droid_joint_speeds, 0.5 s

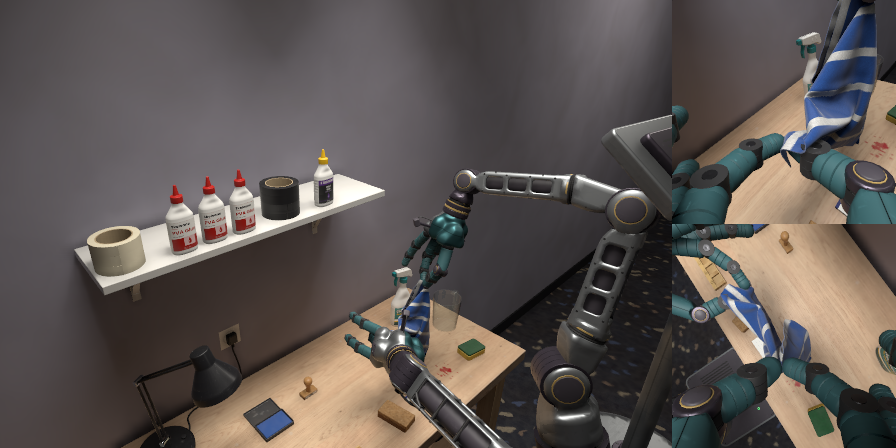R joints 49 -35 -31 108 -2 73 40, 39 -666 1307, 34 -12 -93, -55 -83 -10, 0, tips 0 -17 233, 37 124 232, 0 10 236, -37 125 232. L joints -18 84 70 86 -30 36 23, 227 -655 1176, -59 -71 -39, -69 69 -20, 0, tips 0 17 233, 37 -125 232, 0 -10 236, -37 -124 232. Torso joints 63. Camera 1111 103 2103, -60 -68 -42, -75 66 -1

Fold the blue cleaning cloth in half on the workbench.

[-0.44, -0.45, -0.61, 0.44, 0.04, -0.43, -0.78, 1.00, 0.000, 0.000, 0.000, 0.000, 0.000, 0.000, 0.000, 0.000, 0.000, 0.000, 0.000, 0.000, -0.19, -0.37, -0.03, -0.17, -0.17, 0.38, -0.09, 1.00, 0.000, 0.000, 0.000, 0.000, 0.000, 0.000, 0.000, 0.000, 0.000, 0.000, 0.000, 0.000, 0.000]
